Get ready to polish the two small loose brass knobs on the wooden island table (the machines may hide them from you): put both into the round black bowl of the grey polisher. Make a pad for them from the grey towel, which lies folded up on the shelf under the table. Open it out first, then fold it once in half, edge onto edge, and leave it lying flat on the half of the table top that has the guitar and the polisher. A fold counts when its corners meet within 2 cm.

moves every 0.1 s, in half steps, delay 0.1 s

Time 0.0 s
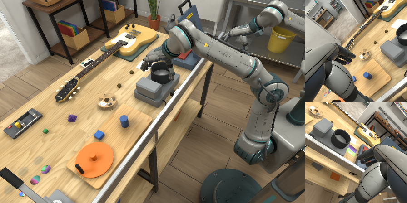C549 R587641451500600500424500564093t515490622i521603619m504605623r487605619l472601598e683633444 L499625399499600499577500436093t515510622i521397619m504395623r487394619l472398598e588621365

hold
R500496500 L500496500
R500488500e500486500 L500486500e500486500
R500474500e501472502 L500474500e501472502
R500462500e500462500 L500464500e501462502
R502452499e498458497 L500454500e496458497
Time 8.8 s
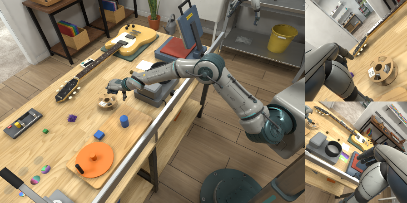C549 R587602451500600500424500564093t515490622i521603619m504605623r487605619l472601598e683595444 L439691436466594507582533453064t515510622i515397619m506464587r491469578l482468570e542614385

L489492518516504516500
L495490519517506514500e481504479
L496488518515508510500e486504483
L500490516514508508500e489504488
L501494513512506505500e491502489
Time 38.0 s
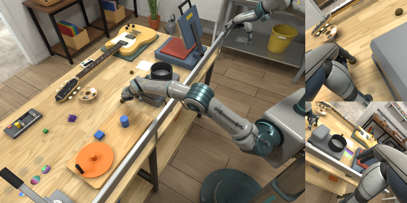C549 R588625451500600500424500564093t515490622i524603619m506605623r492532579l482532571e683618444 L459715447515598514587493452052t515501622i515404621m506463587r491468579l481468571e533638373

L452522518506496506500t500496499i500504499m501500500r500500499l501500500
L452522518507496505500t500492491i500511490m500500501
L455520518506496503500t500494485i501509483r500500501
L469514510t501490488i501508488
L487506505502498503500t500491498i501508498m500501498r500501498l501500499
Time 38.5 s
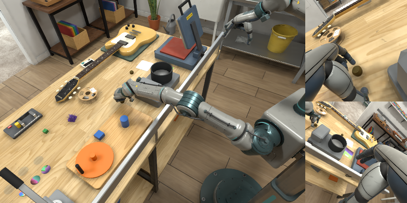C549 R587625451500600500424500564093t515490622i524603619m506605623r492532579l482532571e683618444 L446721452512597519589498455033t516489614i516418613m506464587r491469578l482468570e528655379

Lt500498498i500500498m501500500r500500499l501500500
L502498499t500492496i501509494m500501498r500500498l501500498
Lt501484492i503517489m500502496r500501496l501501497
Lt500500498i500499498m500500501r500500501l500500501
L496518500497506502500t500508501i499490502l500499502
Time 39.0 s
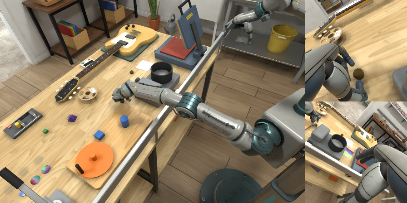C549 R587625451500600500424500564093t515490622i524603619m506605623r492532579l482532571e683618444 L445722453510597520590500456007t517472605i518434602m506465584r492469575l482469568e528656379

L492538502495510503500
L494548501494508501500
L496542500
L500524500
L502510499
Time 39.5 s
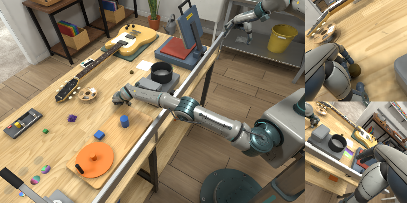C549 R587625451500600500424500564093t515490622i524603619m506605623r492532579l482532571e683618444 L443730453510598516587499451025t516483606i517421605m507464587r492469578l482468570e527665381

hold
hold
L498504501
L498498501t500496498i500505500
hold
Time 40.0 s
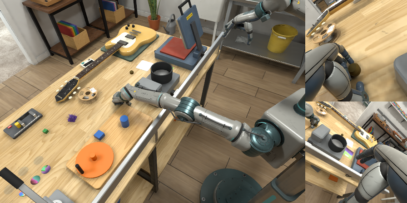C549 R588625451500600500424500564093t515490622i524603619m506605623r492532579l482532571e683618444 L443730453510598516587499451024t517482606i517421605m507464587r492469578l482468570e527666381

Lt500496498i500505500
L500498500t501495499i501505500
Lt501495500i501505500
Li501505500
Li500505500
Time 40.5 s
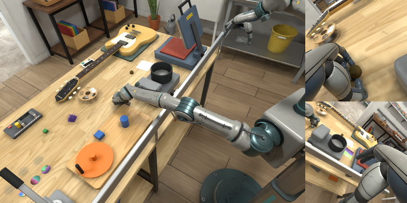C549 R587625451500600500424500564093t515490622i524603619m506605623r492532579l482532571e683618444 L443730453510598516587499451013t517475604i517429605m507464587r492469578l482468570e527665381

Lt500498500i500505500
Li500505499
Lt500501499i500501499
Lt500498498i501503498m500500498r500500497l501500499
Lt500497498i501503498m500502496r500501496l501501496
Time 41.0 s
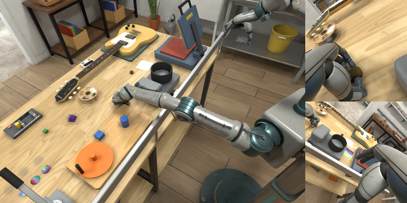C549 R587625451500600500424500564093t515490622i524603619m506605623r492532579l482532571e683618444 L443730453510598516587499451009t517473605i518434605m507464587r492469578l482468570e527665381

Lt501496499i501504499m500502496r500501496l502501496
Lt500497499i500505498m500502496r500501496l502501496
Lt500497499m500502496r500501496l501501496
Lm500502496r500501496l501501496
Li501505498m500501496r500501496l501500496
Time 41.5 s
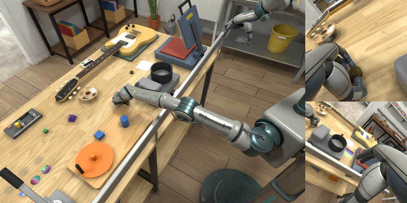C549 R587625451500600500424500564093t515490622i524603619m506605623r492532579l482532571e683618444 L443730453510598516587499451006t518472604i518434605m507467581r492470573l483469564e527665381

Lm500501496r500501496
Lr500501496l500500498
Lm500500497r500500496
hold
L500498500
L500492500m500499498r500500497
L500484500
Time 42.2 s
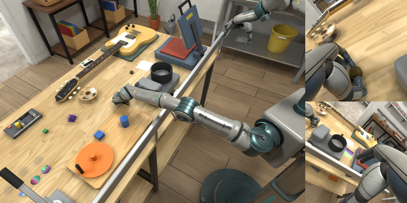C549 R587625451500600500424500564093t515490622i524603619m506605623r492532579l482532571e683618444 L443730453510598516587499451005t518472604i518434605m507468575r492471567l483470559e527665381

L500480500
L500480500
L500482500
L500484500
L500488500
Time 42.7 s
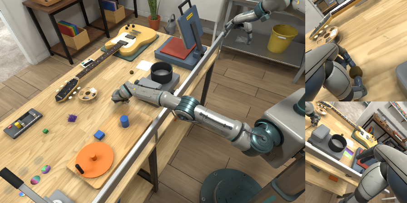C549 R587625451500600500424500564093t515490622i524603619m506605623r492532579l482532571e683618444 L443725453510598516587500451006t518472604i518434605m507467573r492471566l483470559e527663381

hold
hold
hold
L506464503498504501500
L512426505496508505500
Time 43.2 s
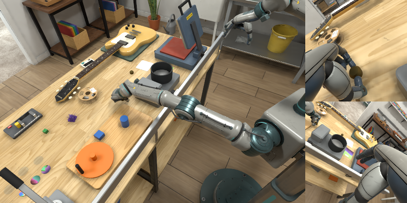C549 R587625451500600500424500564093t515490622i524603619m506605623r492532579l482532571e683618444 L443721453510598515587499450006t518472604i518434605m507467573r492471566l483470559e527660381

L515406506494510506500
L515410506491510505500
L516414507491510505500
L519420510493510504500
L527432515493510504500
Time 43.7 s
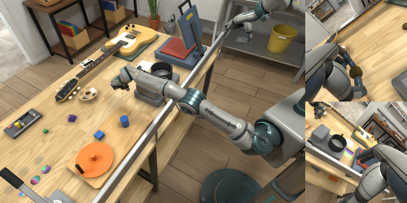C549 R587625451500600500424500564093t515490622i524603619m506605623r492532579l482532571e683618444 L447700454506599509582500443006t518471604i518434605m507467573r492471566l483470559e530652380

L539440520491512505500
L549454525489514504500
L557466532489514504500
L568480540490516506500
L574486541490516506500e531460506
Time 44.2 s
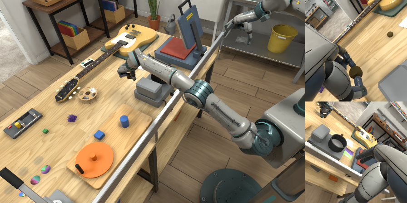C549 R587625451500600500424500564093t515490622i524603619m506605623r492532579l482532571e683618444 L459687461502600500575499434006t518471604i518434605m507467573r492471566l483470559e536643383

L579490543490516506500
L579490543490516506500
L577492544490516506500
L576492545489516504500
L575496543487516505500
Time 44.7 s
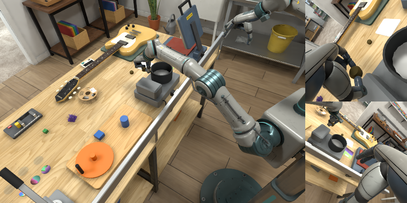C549 R587625451500600500424500564093t515490622i524603619m506605623r492532579l482532571e683618444 L481684473494599490564496423006t518471604i518434605m507467573r492471566l483470559e546633386

L571502540490516506500
L562510536495510503500
L554520531
L548530528
L543534528
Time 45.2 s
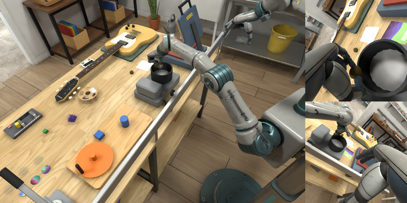C549 R587625451500600500424500564093t515490622i524603619m506605623r492532579l482532571e683618444 L498687482490598484557493418006t518471604i518434605m507467573r492471566l483470559e555631392

L542536527
L539532524
L524520514
L507506505
hold
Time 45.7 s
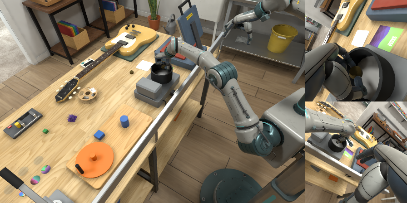C549 R588625451500600500424500564093t515490622i524603619m506605623r492532579l482532571e683618444 L507694488490598484557493418006t518472604i518434605m507467573r492471566l483470559e560633397

hold
L497514502
L496528505
L495540503
L498542501
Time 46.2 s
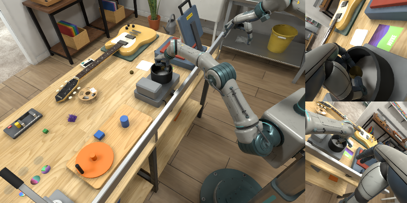C549 R587625451500600500424500564093t515490622i524603619m506605623r492532579l482532571e683618444 L506698489490598485557493418006t518471604i518434605m507467573r492471566l483470559e560634398

L499542498
L500538500
L500534500
L502530499
L502516499
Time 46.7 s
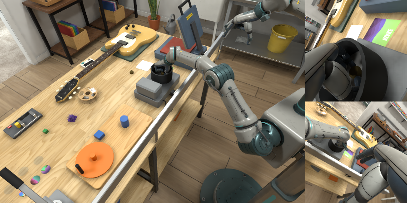C549 R587625451500600500424500564093t515490622i524603619m506605623r492532579l482532571e683618444 L506710489490598485557493418006t518471604i518434605m507467573r492471566l483470559e559637400

hold
hold
hold
hold
hold
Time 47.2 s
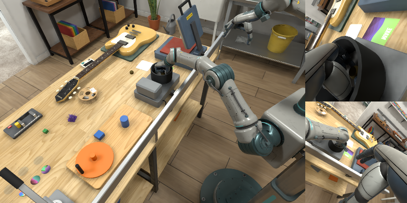C549 R587625451500600500424500564093t515490622i524603619m506605623r492532579l482532571e683618444 L506710489490598485557493418006t518471604i518434605m507467573r492471566l483470559e559637400

hold
L498500501498500501500t500498499i501504498l501500500
Lt500499500i500501500r500500499l501500500
Lt500501500i500499500r500500501l500500501
L500500500t500504501i500497500r500500501l500500501
Lt499505500i499495500r500500499
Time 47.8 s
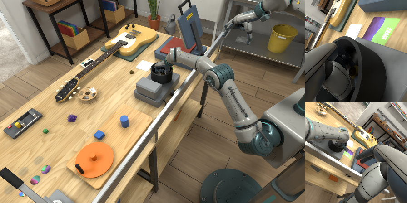C549 R587625451500600500424500564093t515490622i524603619m506605623r492532579l482532571e683618444 L506710489490598484557493418006t518472604i518433605m507467573r493471566l483470559e559638400

Lt499506500i499494500m500499506r499500503l500500504
Lt499503499i499494500m500498510r499499506l500499508
Lt500501500i499495501m500498510
Lm499498507r500500504l500499504
Lm499498504r500499503l500499502
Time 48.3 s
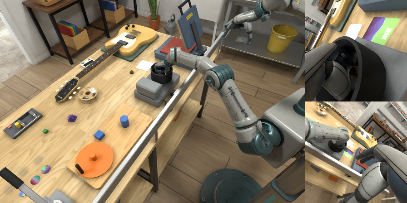C549 R587625451500600500424500564093t515490622i524603619m506605623r492532579l482532571e683618444 L506710489490598484557493418016t517478604i517426605m507466582r492470573l482469565e560638400

L500498500m500499503r500499503l500499502
L500486500l500499502
L500470500i500501500r499499502l500499504
L500456500i500502500
L500446500i500503500
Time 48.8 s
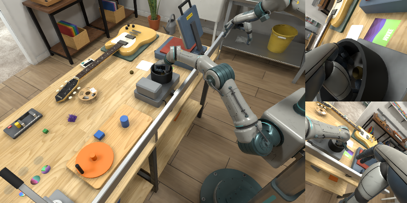C549 R587625451500600500424500564093t515490622i524603619m506605623r492532579l482532571e683618444 L506707489490598484557493418018t517478604i516425606m507464587r492469577l482468569e560636399

L498436501
L499428498502498499500
L498422488505494497500
L492414474510490497500
L490406462514486497500e499452450
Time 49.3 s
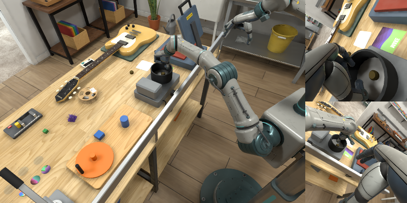C549 R587625451500600500424500564093t515490622i524603619m506605623r492532579l482532571e683618444 L506689488491599486558494419017t517478604i517427606m507464587r491469578l482468570e560631396

L491410459516486496500e499452445
L494444473510492494500e502472467
L498482492e501492490
hold
hold
